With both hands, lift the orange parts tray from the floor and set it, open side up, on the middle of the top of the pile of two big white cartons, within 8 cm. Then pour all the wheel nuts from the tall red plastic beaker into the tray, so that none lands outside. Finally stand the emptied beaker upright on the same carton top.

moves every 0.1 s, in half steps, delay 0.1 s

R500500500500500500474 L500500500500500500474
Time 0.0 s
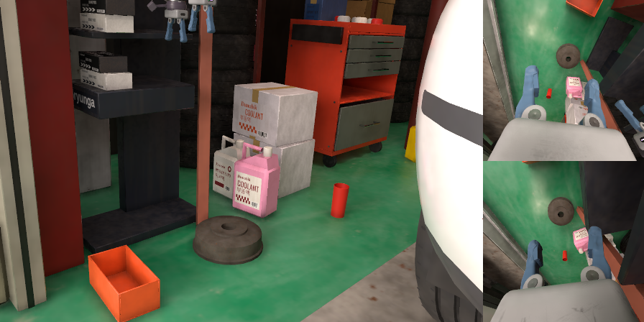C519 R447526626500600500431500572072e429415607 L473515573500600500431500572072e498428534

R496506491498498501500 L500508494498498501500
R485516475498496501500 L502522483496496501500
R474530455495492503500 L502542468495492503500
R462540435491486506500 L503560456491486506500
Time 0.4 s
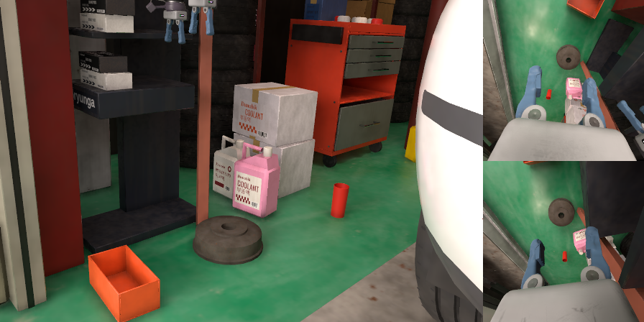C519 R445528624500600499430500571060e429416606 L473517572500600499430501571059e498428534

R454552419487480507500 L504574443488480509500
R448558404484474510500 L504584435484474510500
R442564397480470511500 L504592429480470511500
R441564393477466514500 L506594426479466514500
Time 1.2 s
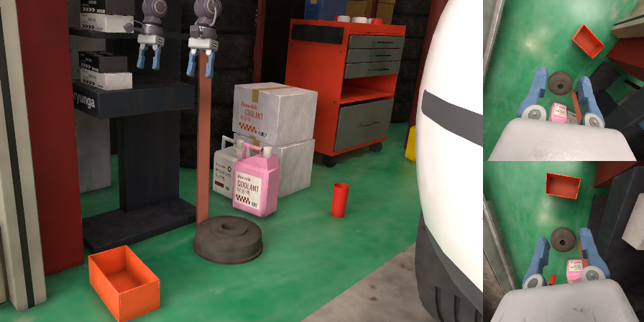C519 R428548592491597478411502545046e431432600 L474547550492597477411503545046e499446533

R454592417480472511500 L504608453481472513500
R464606435484476510500 L503610464484478510500
R474606457487484507500 L502602477490484509500
R486596477 L501588489
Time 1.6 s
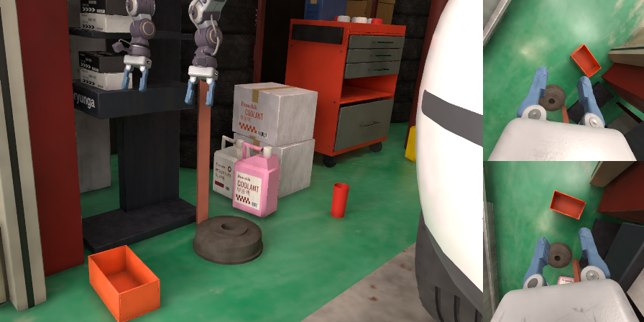C519 R420564578490594467405501530046e432449600 L475565542491594466405501530046e500462538

R494568491 L501560496
L500532500499500502500
hold
hold
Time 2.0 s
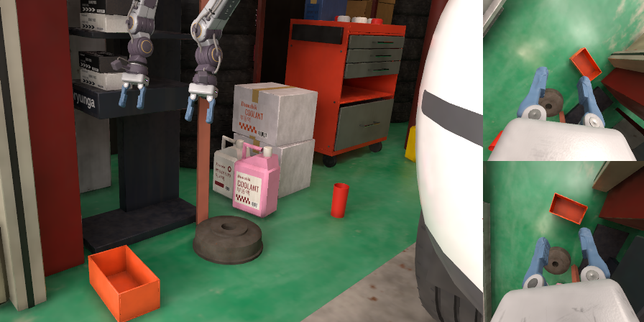C519 R419575576490593464404501528046e435464604 L475575541490593464404500528046e503472545

L498500501
R501502502
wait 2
R500506500 L500506500e503508497
R500514500e500514500 L500514500e503518497
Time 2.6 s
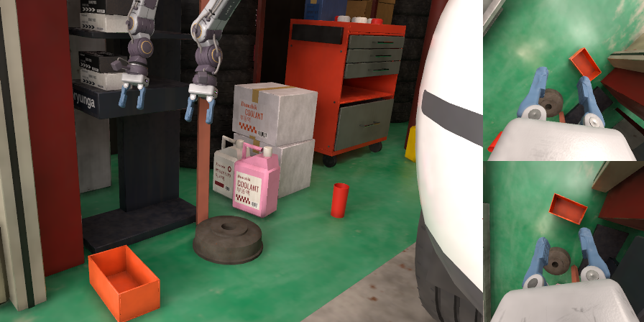C519 R419575576490593464404500528046e435464604 L475575541489593464404500528046e503472545

R500526500e499526498 L500526500e503528497
R500536500e499536498 L500538500e501538498
R500548500e500548500 L500548500e500548500
R500558500e502558501 L500558500e503558503
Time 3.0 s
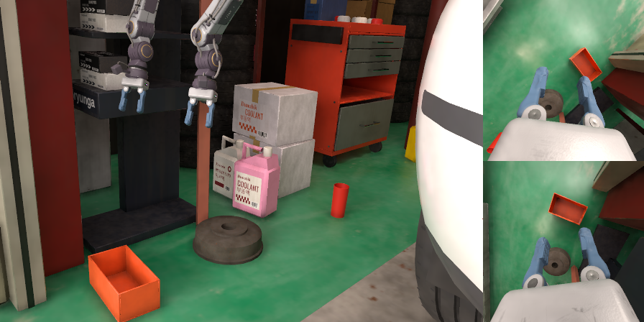C519 R419579576490593464404500528046e435468604 L475579541490593464404500528046e504476545

R500564500e503566505 L500564500e504564507
R501564502e503566505 L500564500e504562507
R500558500e502560501 L500560500e502558506
R500554500e502556499 L500556500e501554502
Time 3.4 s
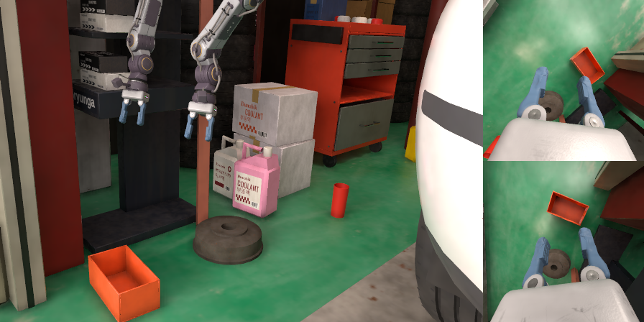C519 R419589576490593464404500528046e435479605 L475589541490593464404500528046e505486546

R500550500e499550498 L500552500e499552498
R500552500e500552500 L500552500e499552498
R500552500e498550501 L500550500e499550498
R500554500e500554500 L500552500e500552500
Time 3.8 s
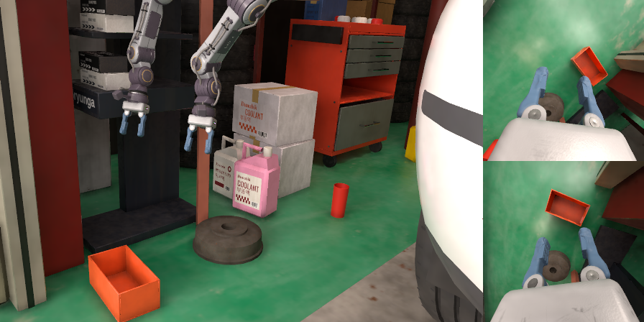C519 R419598576490593464404500528046e436488605 L475598541489593464404500528046e505495546

R500552500e500552500 L500552500e499552498
R500554500e500554500 L500554500e500554500
R500552500e499552498 L500552500e499552498
R500554500e500554500 L500554500e500554500
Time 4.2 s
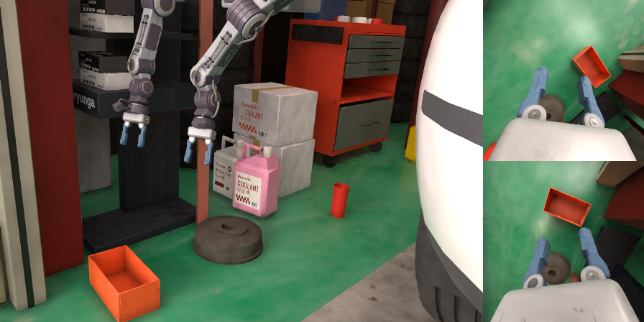C519 R419607576490593464404500528046e436497605 L475607541489593464404500528046e505504546

R500554500e500554500 L500554500e501554502
R500552500e500552500 L500552500e500552500
R500552500e500552500 L501552502e500552500
R500552500e500552500 L500552500e500552500
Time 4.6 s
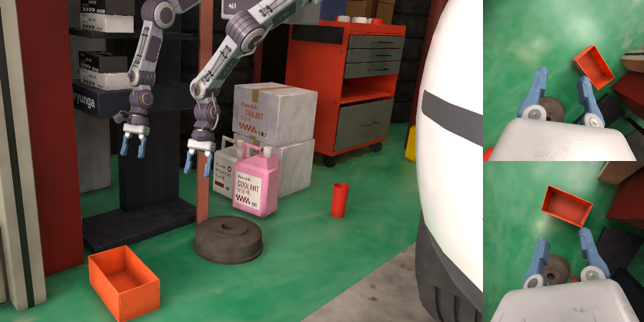C519 R419616576490593464404500528046e436506605 L475616541490593464404500528046e505513546

R500552500e500552500 L500552500e500552500
R500550500e499550498 L500550500e499550498
R500552500e500552500 L500552500e500552500
R500550500e500550500 L500550500e499550498
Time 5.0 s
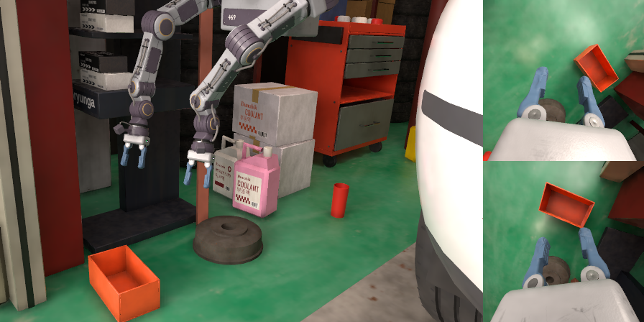C519 R419625576490593464404500528046e436515605 L475625541489593464404500528046e505522546

R500552500e500552500 L500552500e500552500
R500550500e498550499 L500550500e499550498
R500546500e497544497 L500546500e497546495
R500536500e495534495 L500536500e496538491
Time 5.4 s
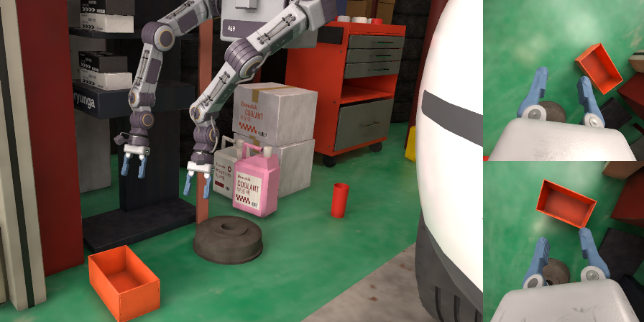C519 R419634576490593464404500528046e436523605 L475633541489593464404500528046e505531546

R500524500e497524495 L500526500e496526493
R499514498 Le499514496
hold
L500502500
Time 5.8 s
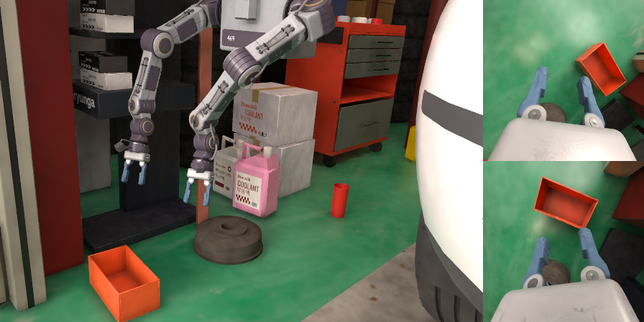C519 R419638576490593464404500528046e435528604 L475638541489593464404500528046e504536544

hold
hold
R500502500 L500504500
R500508500e498508501 L500510500e500510500
R501520502e498518501 L500520500e500520500
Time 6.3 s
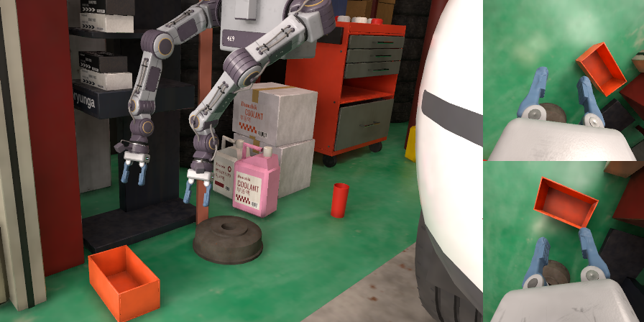C519 R419639576490593464404500528046e435528604 L475639541489593464404500528046e504536545

R501532502e500532500 L500530500e499530498
R500542500e500542500 L500540500e499542498
R500552500e502552501 L500552500e501552502
R500562500e503564503 L500562500e504562507
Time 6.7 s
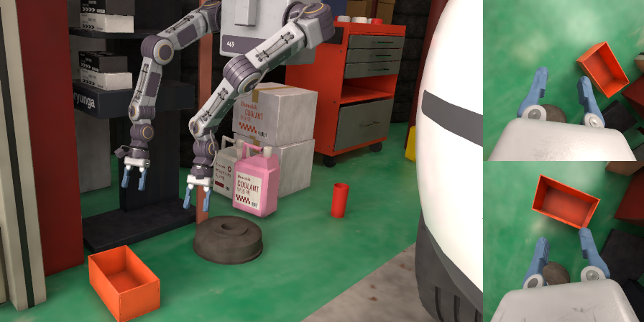C519 R419644576490593464404500528046e435533604 L475644541489593464404500528046e504541545

R500562500e503564505 L500564500e504562507
R500562500e503562503 L500562500e504560507
R500556500e501558502 L500556500e501556502
R500556500e500556500 L500554500e500554500
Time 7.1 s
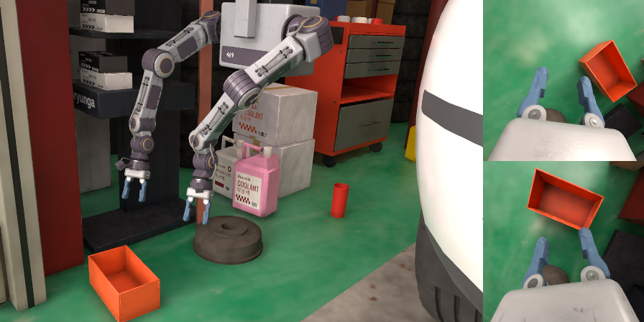C519 R419655576490593464404500528046e435543605 L475655541490593464404500528046e505551546

R500554500e500554500 L500554500e500554500
R500552500e500552500 L500554500e500552500
R500550500e499550498 L500552500e499552498
R500552500e500552500 L500552500e499552498
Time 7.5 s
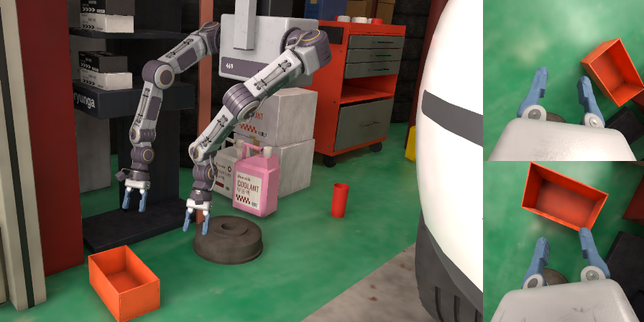C519 R419664576490593464404500528046e436552605 L475664541489593464404500528046e505560546

R500552500e500552500 L500552500e499552498
R500554500e501556502 L500554500e500554500
R500552500e500552500 L500552500e500552500
R500552500e500552500 L501550502e499550498
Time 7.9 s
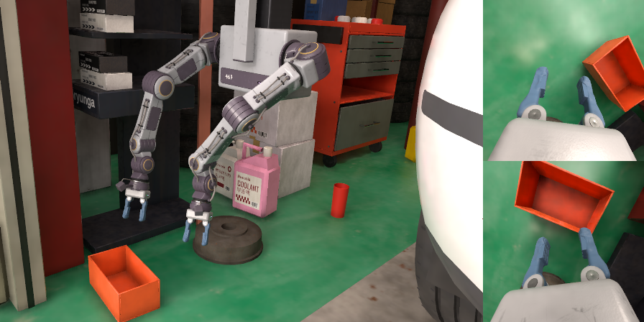C519 R419673576490593464404500528046e435561605 L475673541489593464404500528046e505569546

R500552500e500552500 L500552500e500552500
R500554500e500554500 L500554500e500554500
R500554500e500554500 L500554500e500554500
R500554500e500554500 L500554500e500552500
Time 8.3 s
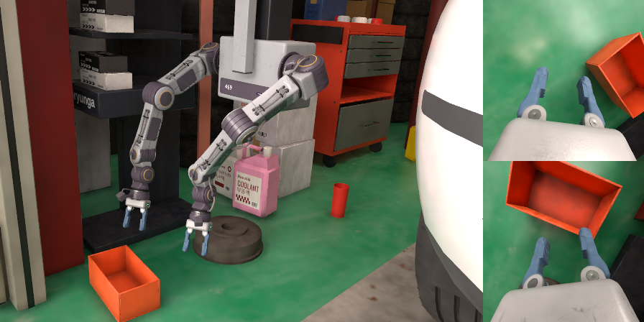C519 R419682576490593464404500528046e436570605 L475682541489593464404500528046e505578546

R500554500e500554500 L500554500e500554500
R500554500e500554500 L500554500e500554500
R500552500e499552498 L500552500e499552498
R500552500e500552500 L500552500e499552498
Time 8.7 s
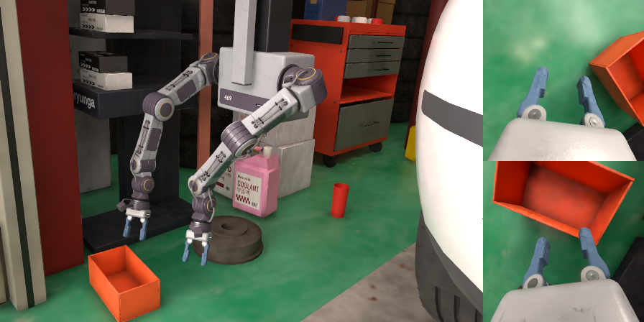C519 R419691576490593464404500528046e436579605 L475691541489593464404500528046e505587546

R500552500e500552500 L500552500e500552500
R500550500e499550498 L500550500e499550498
R500542500e497540495 L500542500e496544493
R500530500e497530495 L500530500e496532491
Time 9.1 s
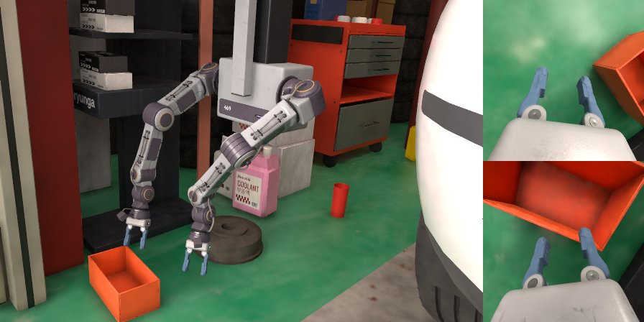C519 R419699576490593464404500528046e435588605 L475699541489593464404500528046e504596546

R500518500e497518497 L499518498e496520493
hold
hold
hold
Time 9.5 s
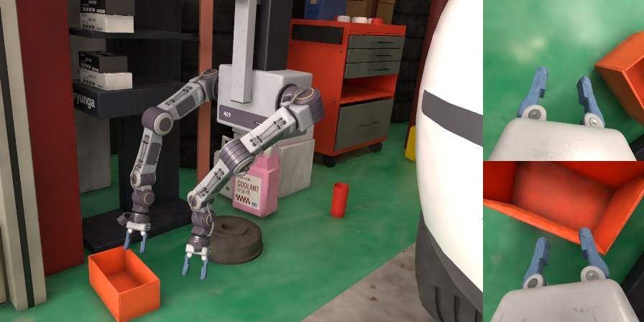C519 R419702576490593464404500528046e435592604 L475702541489593464404500528046e504600544

hold
B502502496
B507507487
B513513474
R498500492 B520519460
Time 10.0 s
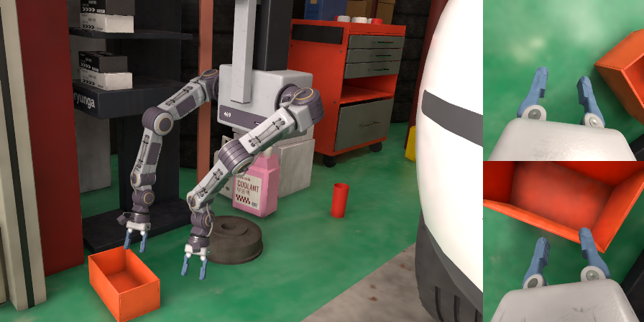C519 R418702577489593465405500530046e435592604 L473702541489593464405500530046e503600543

B527525448
B532530439
B536533431
B539535426
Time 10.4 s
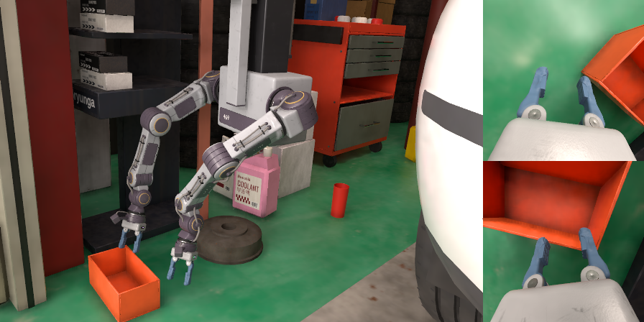C519 R413702577483593467411500545046e433592602 L461702533483593466411500545046e492600532

B540536424
B540535424
B539534426
B536532431
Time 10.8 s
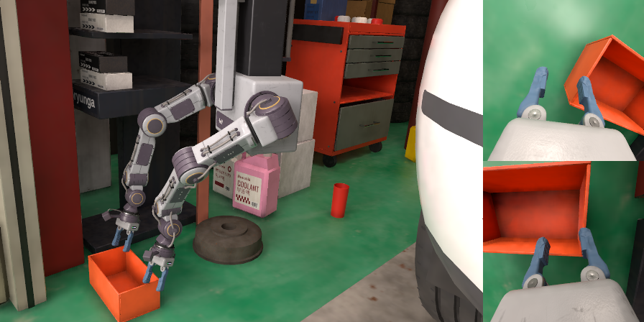C519 R405702580476593471423500564046e431592600 L442702526476593471423500564046e473600519

B532529439
B526525448
B520520459
B514513472
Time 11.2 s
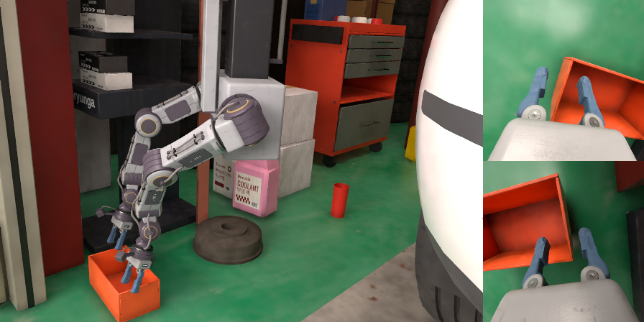C519 R399702584472593476435500576046e428592599 L426702523471593476435500576046e454600511

B507507486
hold
hold
hold
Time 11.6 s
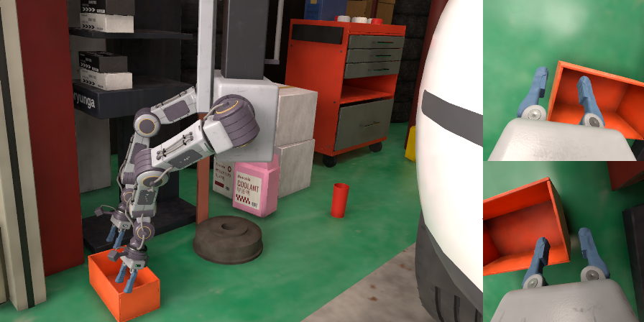C519 R398702585471593477438500579046e428592598 L423702524470593477438500579046e449600510

hold
hold
hold
hold
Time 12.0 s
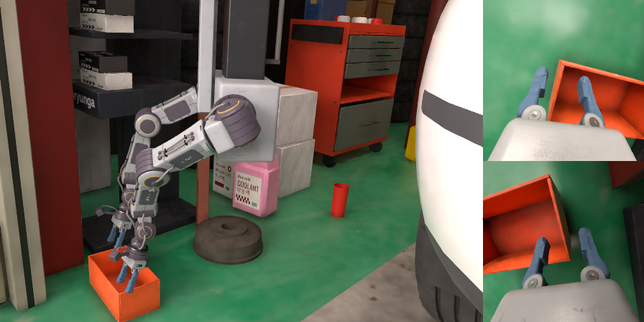C519 R398702585471593477438500579046e428592598 L424702524470593477438500579046e449600510

hold
R506512500 L506514500
R509526502 L509526502
R509540502 L508542500
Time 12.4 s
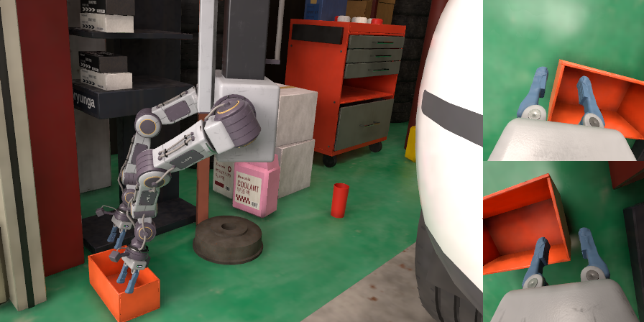C519 R399703585471593477438500579046e428592598 L424703524470593477438500578046e449600510

R507548502500500500460 L506548500500500500460
R504544501501500502460 L504544501500500500460
R502536499501500502460 L502534501500500500460
R500520500501500502460 L501520502
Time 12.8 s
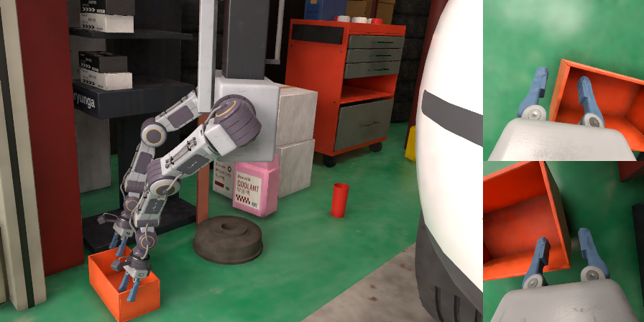C519 R400711585471593477438500579042e432600599 L425711524471593477438500578044e456607513

R498510499500500500462 L498510501500500500460
hold
hold
hold
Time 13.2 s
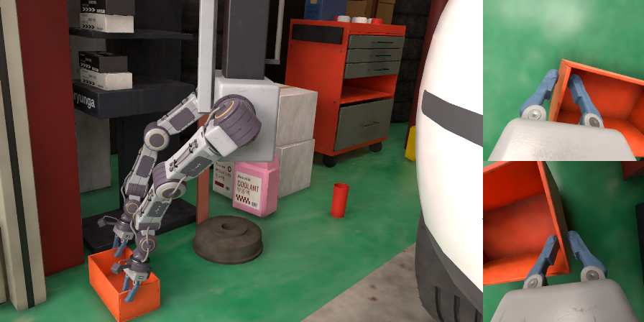C519 R400713585471593477438500579008e435604600 L425713524471593476438500578011e459610515

hold
hold
hold
R499488498 L500490500
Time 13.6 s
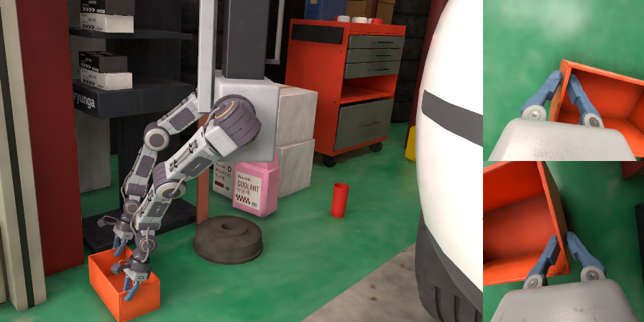C519 R399713585471593477438500579004e435604600 L425713524471593476438500578004e459610515

R499474498 L500476500
R496450493 L495452495
R490430486 L486430487
R481408476 L477404477500502500500
